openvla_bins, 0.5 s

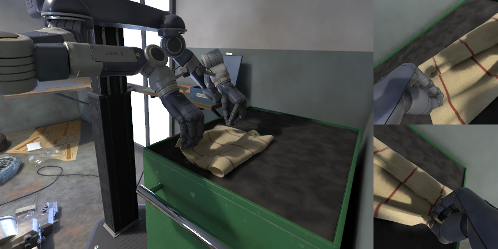R 11 45 566, 4 92 40, 75 24 -61, 0, tips 16 44 121, 21 57 125, 4 55 123, -12 52 121, -28 54 109. L 153 -8 721, -8 96 27, -75 -23 62, 0, tips 14 -41 125, 21 -49 125, 4 -50 125, -12 -51 121, -27 -52 109. Base. Camera 1233, 3 -94 -34

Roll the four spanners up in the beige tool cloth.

128 128 128 128 128 128 0 128 128 128 128 128 128 128 127 128 128 128 128 128 128 128 126 128 129 128 128 128 47 128 144 129 129 113 130 128 117 129 128 116 129 126 116 129 128 128 128
